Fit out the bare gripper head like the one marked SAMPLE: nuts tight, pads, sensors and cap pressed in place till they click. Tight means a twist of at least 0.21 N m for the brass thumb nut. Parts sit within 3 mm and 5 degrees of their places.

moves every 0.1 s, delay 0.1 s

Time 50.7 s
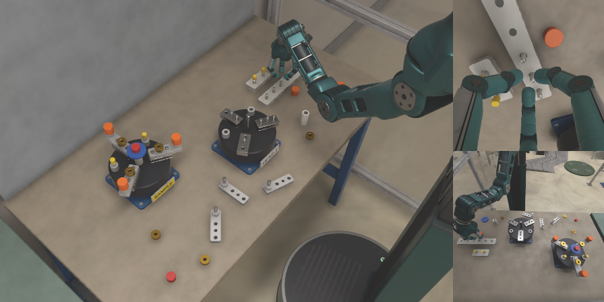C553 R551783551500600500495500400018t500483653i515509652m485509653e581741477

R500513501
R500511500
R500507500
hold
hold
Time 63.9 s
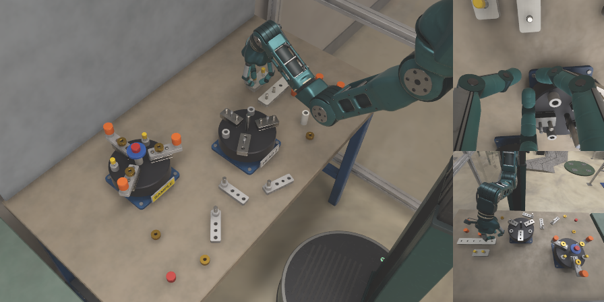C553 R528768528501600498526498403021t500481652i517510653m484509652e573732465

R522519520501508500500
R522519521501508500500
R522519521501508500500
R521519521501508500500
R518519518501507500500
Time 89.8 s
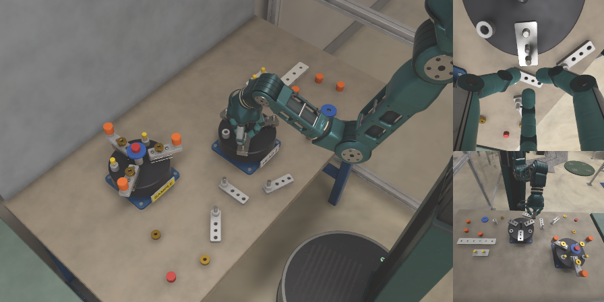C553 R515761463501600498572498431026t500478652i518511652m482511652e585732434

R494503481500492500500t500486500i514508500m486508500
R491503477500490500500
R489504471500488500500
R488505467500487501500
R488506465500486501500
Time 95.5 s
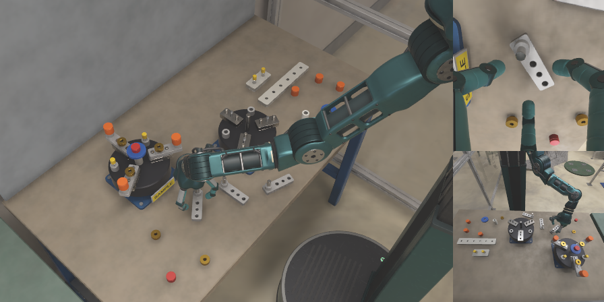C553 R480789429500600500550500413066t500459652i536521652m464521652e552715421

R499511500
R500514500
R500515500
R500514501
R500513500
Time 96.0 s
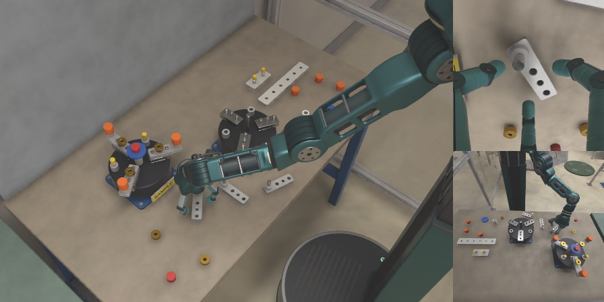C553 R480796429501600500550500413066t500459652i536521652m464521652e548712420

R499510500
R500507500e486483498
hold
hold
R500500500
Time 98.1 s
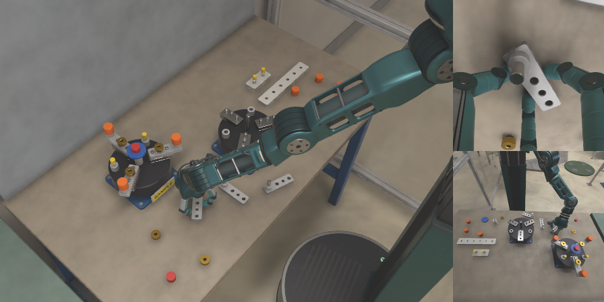C553 R480800429500600500550500413040t500473653i526515653m476514652e542704420

Rt500506497i487492495m510494496
Rt500514493i476487489m520488490
Rt500517492i474485487m522487488
R500499500t500512495i479488491m514492493e500499500
R500494500e500495500
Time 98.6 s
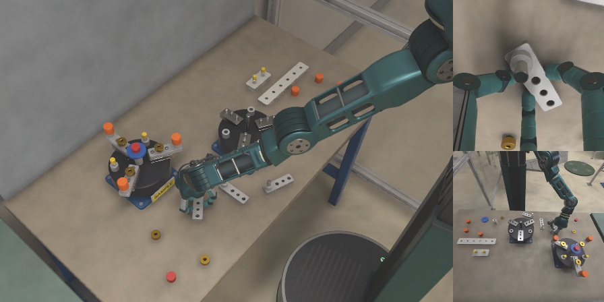C553 R480800429500600500550500413031t500480650i527515652m483510650e542704420

R500487500e500487500
R500480500e504485500
R500478500e503482500
R501482500t500509496i475486488m513493493e499480500
R500489500t500512494i471483485m517490490e497485499
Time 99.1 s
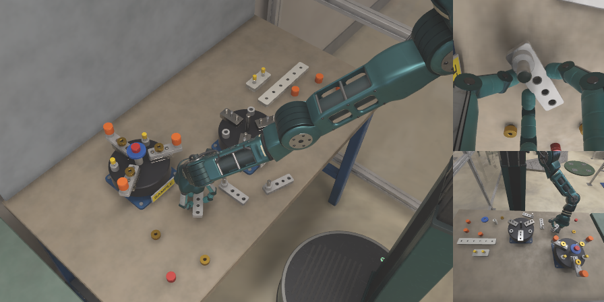C553 R480793429500600500550500413029t500481650i528516653m484509649e543698420

Rt500513493i470483484m518490489
hold
hold
hold
R500497501t500510495
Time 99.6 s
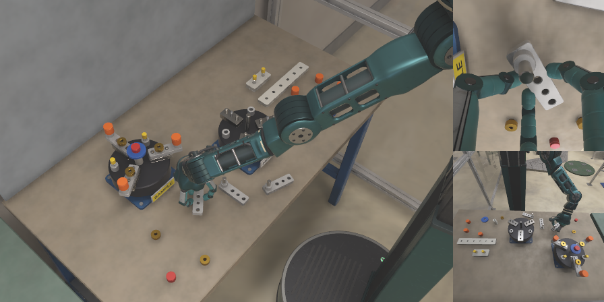C553 R480791429500600500550500413027t500484648i528516653m485509649e542695420

R500494501
R501491501
R502487500500501500500
R502483500
R503478501500501500500
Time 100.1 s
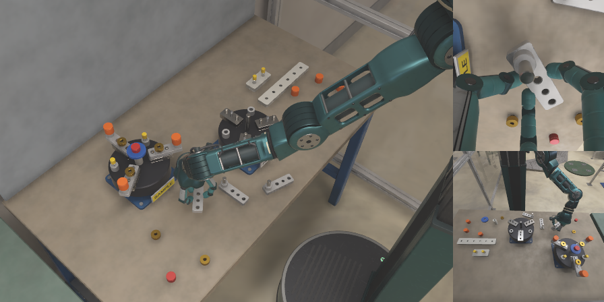C553 R480787429500600500549500413027t500484648i528516653m485509649e548701420

R506473502500502500500
R511470504500503499500
R516473508499505499500
R521479512499507499500
R526486515500508498500
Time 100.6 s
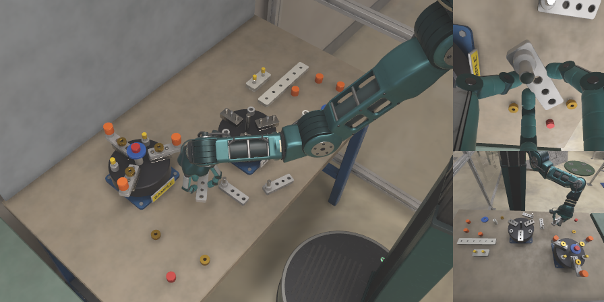C553 R484774431501600500545500411027t500484648i528516653m485508649e557710422

R529491517500508498500
R530493517499508499500
R529494516499508499500
R528494516500508498500
R528493516500509498500
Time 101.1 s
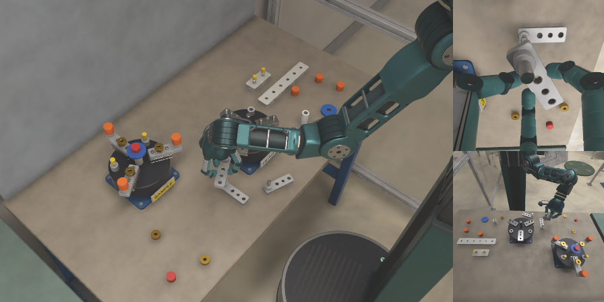C553 R499769439502600498531498405027t500484648i528516653m485508649e569717426

R528493516499509499500
R528494516499508499500
R528494517499509499500
R527494519500510498500
R525495521500510498500
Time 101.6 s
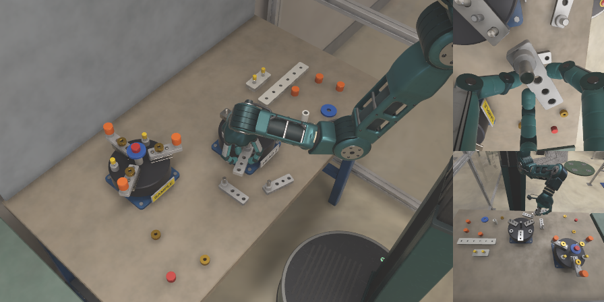C553 R514765448503600496516496401027t500484648i528516653m485508649e579721429

R524496523499511499500
R522497524499513499500
R521499525499513499500
R518500526499513499500
R516500526499513499500
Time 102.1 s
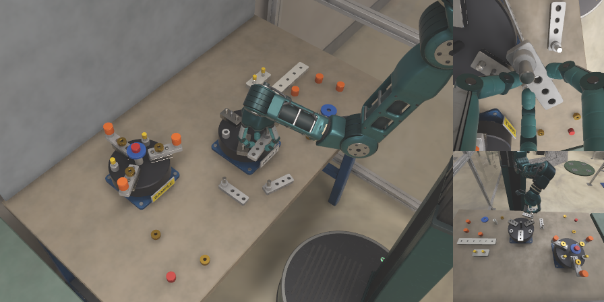C553 R526764460504600494494494400027t500484648i528516653m485508649e585723432

R515500525500514499500
R515499525500514499500
R515499525499513499500
R515500525499513499500
R514501525500514499500
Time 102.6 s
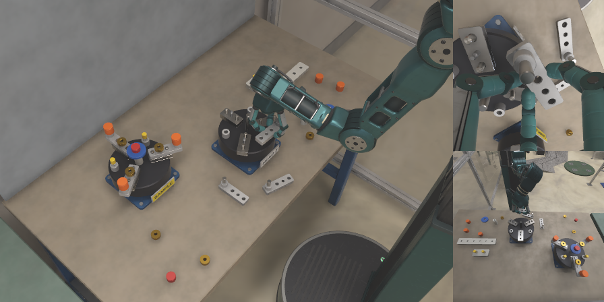C553 R535764474503600491470492405026t500484648i528516653m485508649e586723437

R511502525500514500500
R507503526500513500500
R504503527501513500500
R501503525501512499500
R499503521500510499500
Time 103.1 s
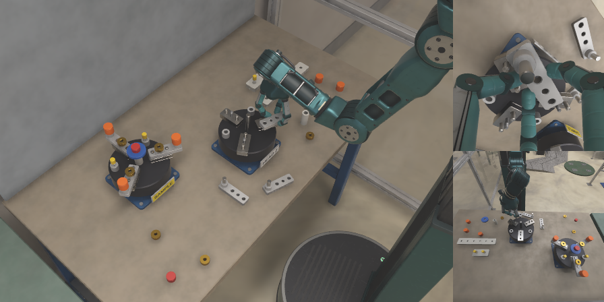C553 R540765487501599490447492415026t500484648i528516653m485508649e584721443

R498502516500508500500
R499501512500506500500
R499501509501504500500
R499500507501503500500
hold
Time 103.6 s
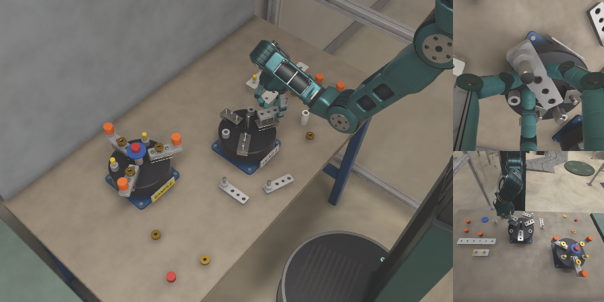C553 R539766496500599490436492424026t500484648i528516653m485508649e580718448

hold
R500500500
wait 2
R500500499
R501502499500500501500
R501503499
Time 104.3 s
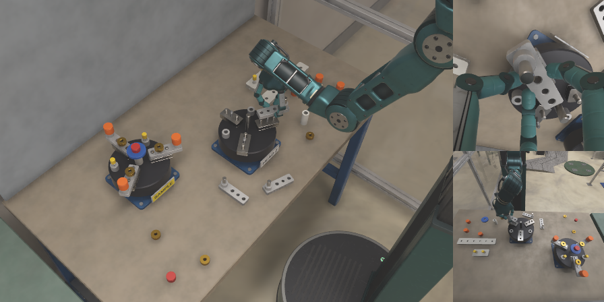C553 R539767496500600490435493424026t500484648i528516653m485508649e579718449

R501504500
R501504500
R501504500
hold
R500501500
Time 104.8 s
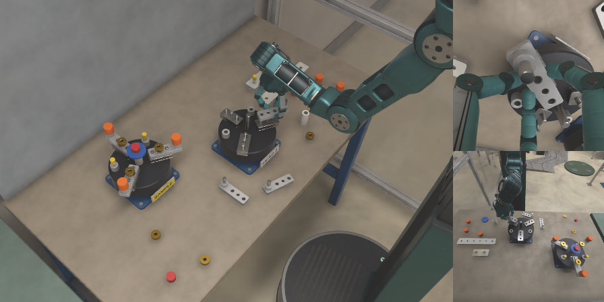C553 R539769496499600490435492424026t500484648i528516653m485508649e580719448

R500502500
R500502500
R500502500
R500502500
R500502500
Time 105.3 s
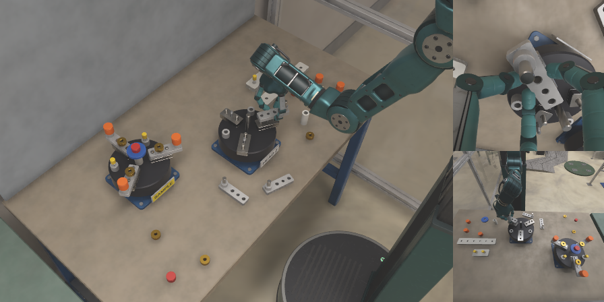C553 R539770496499600490435492424026t500485648i528516653m485508649e580719448

R500502499
R500502499
R500502500
R500502500
hold
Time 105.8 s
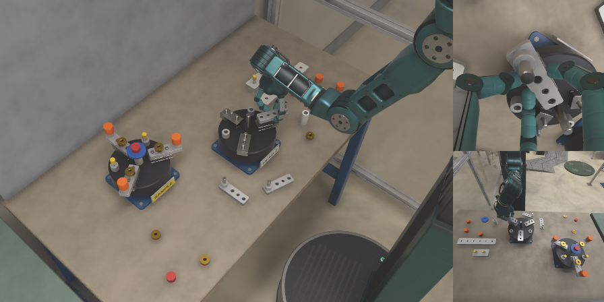C553 R539771496499600490435492424026t500485648i528516653m485508649e580719448

R500501500
R500502500
R501502500
R501502500
R500502500
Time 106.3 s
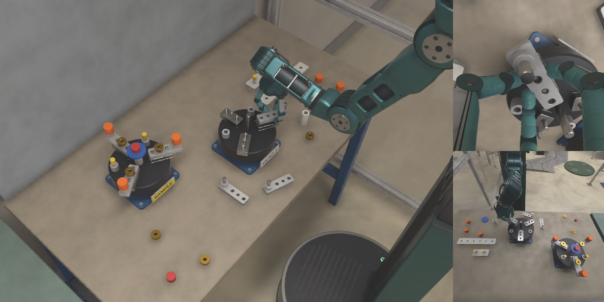C553 R539772496499600490435492424026t500485648i528516653m485508649e581719448

hold
R500501500
R500502500
R500503499
R500502499
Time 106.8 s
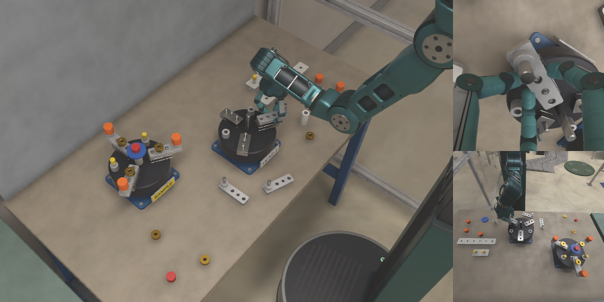C553 R539774496499600490435492424026t500485648i528516653m485508649e581719448

R501502500
R501502500
R501502500
R500502500
R501502500
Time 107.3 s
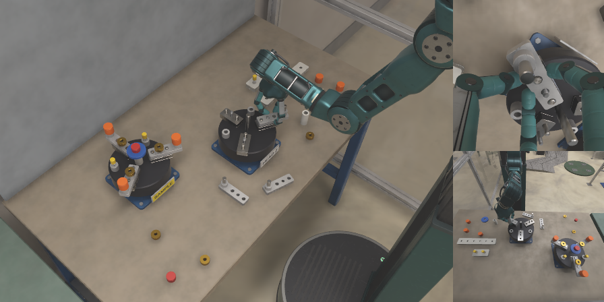C553 R539775496499600490435492424026t500485648i528516653m485508649e581719448

R501502500
hold
hold
R500500500
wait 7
Rm516491490
Rt500500499i479488490m507496495
Rt500485503i495497497m491505502
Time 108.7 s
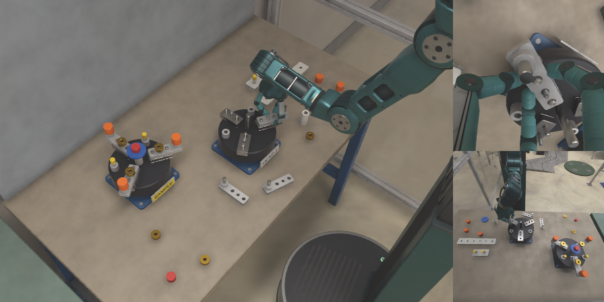C553 R539775496499600490435492424026t500484648i528516653m485508649e581719448

Rt500476504i506503499m481511503
Rt500476504i507504500m478512504
Ri509505500m483510502
Rt500496501i504502500m494504501
Rt500501500
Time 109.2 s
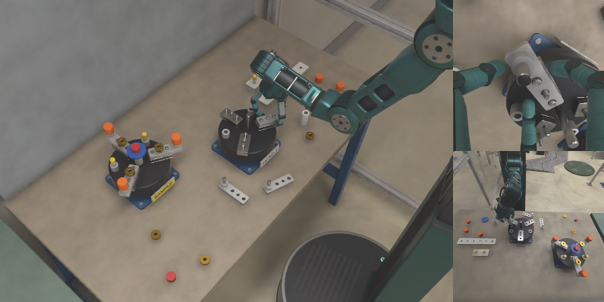C553 R539775496499600490435492424066t500458652i535520652m464521652e581719448

Rm501499500
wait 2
R500498500
R501495500
R501491500
R500487500500499500500
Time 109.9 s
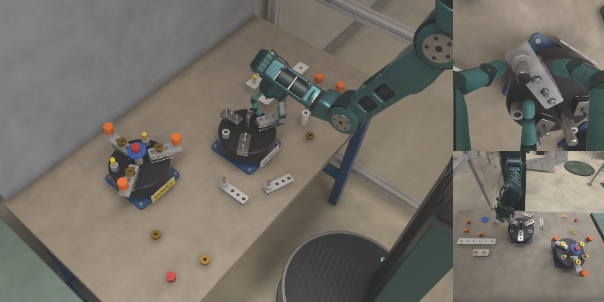C553 R539774496499600490435492424065t500460652i536521652m465520652e581719448

R500482500
R500478500500499500500
R499473498501498500500
R497471495501495500500
R493479486501491500500
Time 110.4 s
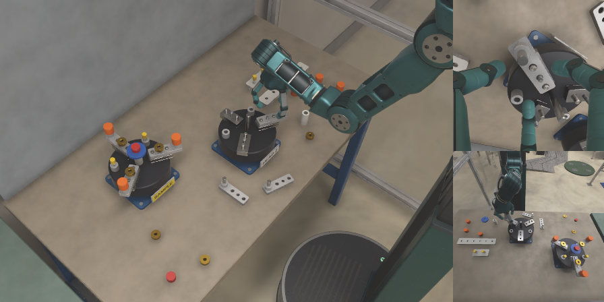C553 R539764496499600491437493423065t500460652i536521652m465520652e580719448

R490490478501487500500
R490497473501484499500
R490499472501484500500
R490501472501484500500
R489501472501484501500
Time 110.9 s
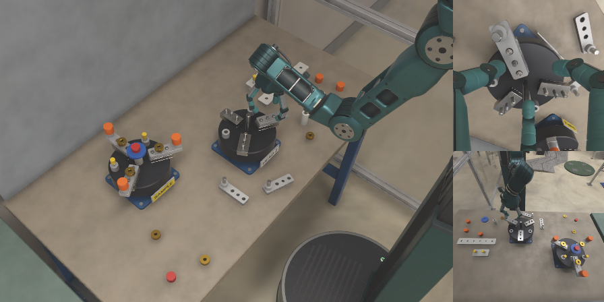C553 R535758485501600494456495410065t500460652i536521652m465520652e581720442

R489501472501484501500
R489502473501484501500
R488504472501484500500
R486506472500484501500
R484508472500485501500
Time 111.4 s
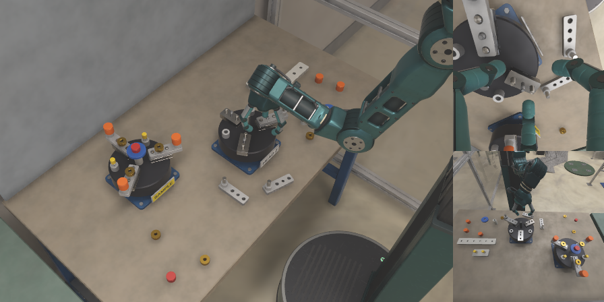C553 R529759470502600497484497401065t500460652i536521652m465520652e584722435

R483511473501486501500
R483514474501487501500
R483516475500487501500
R483517476500488501500
R483517476501488502500
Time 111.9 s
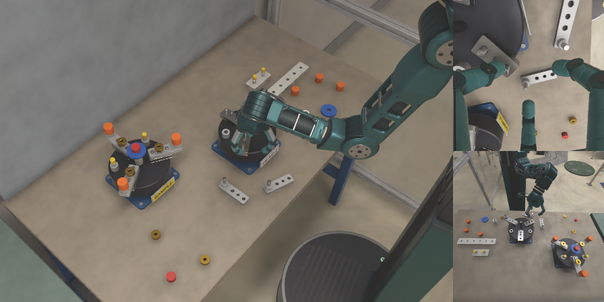C553 R520766456502600498510498401065t500460652i536521652m465520652e585723431

R482517476501488502500
R483518477500489501500
R485523480500491501500
R489527485500493501500
R494526491500495500500
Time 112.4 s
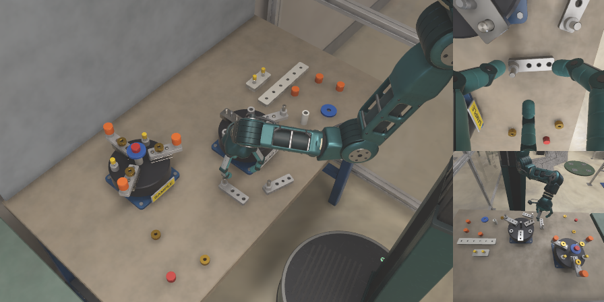C553 R512776444500600500530500405065t500460652i536521652m465520652e583722427

R498523495
R500519499499500501500
R501515500
R500511501
R499508501
